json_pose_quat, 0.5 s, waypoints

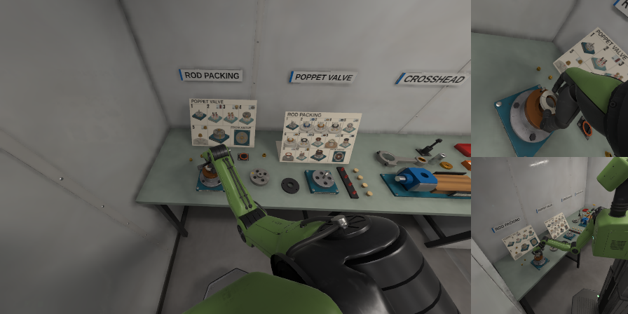R 621 -132 115, 1 0 -100, 100 6 1, 27, tips 16 19 107, 16 77 108, 6 45 63, -10 44 55. Base. Head -26 49. Camera 121 -34 757, 59 -29 -75, -44 -90 0
{"arm": {"position": [0.621, -0.132, 0.115], "rotation": [0.001, 0.686, 0.728, 0.003], "gripper": 0.027, "thumb": [0.016, 0.019, 0.107], "index": [0.016, 0.077, 0.108], "middle": [0.006, 0.045, 0.063], "ring": [-0.010, 0.044, 0.055]}, "base": [0.000, 0.000, 0.000], "head": [-0.451, 0.849]}

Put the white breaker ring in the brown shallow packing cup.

{"arm": {"position": [0.622, -0.133, 0.109], "gripper": 0.012, "thumb": [0.016, 0.037, 0.100], "index": [0.019, 0.057, 0.100]}}
